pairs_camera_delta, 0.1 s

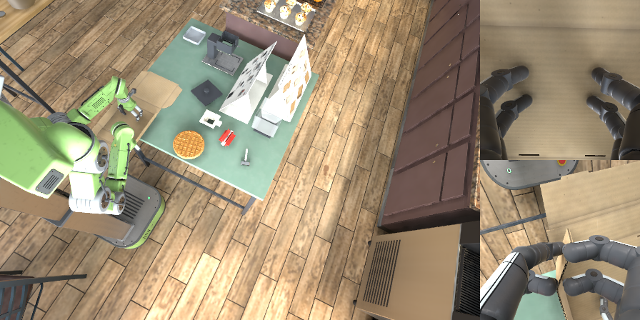R -598 -69 1329, -31 21 93, -75 -65 -11, 0, tips 0 -1 147, 18 11 108, -18 11 108, -18 -11 108. L -618 -265 1429, -10 37 92, 90 43 -7, 67, tips 18 41 147, 18 -41 146, -18 -41 147, -18 40 147. Base. Camera 2064, 11 -37 -92

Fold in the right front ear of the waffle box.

R: position x=-8 y=-14 z=+6 rotation rx=-0.7 ry=+2.6 rz=+6.4 thumb thumb_x=+0 thumb_y=+1 thumb_z=+0 index index_x=+0 index_y=-1 index_z=+0 middle middle_x=+0 middle_y=+0 middle_z=+0 ring ring_x=+0 ring_y=+0 ring_z=+1 | L: position x=-4 y=+5 z=+8 rotation rx=-0.3 ry=-0.2 rz=+0.0 grip=+1 thumb thumb_x=+0 thumb_y=+0 thumb_z=+0 index index_x=+0 index_y=-2 index_z=+0 middle middle_x=+0 middle_y=+4 middle_z=+0 ring ring_x=+0 ring_y=-6 ring_z=+0 | base forward=+0 left=+0 turn_left=+0.0
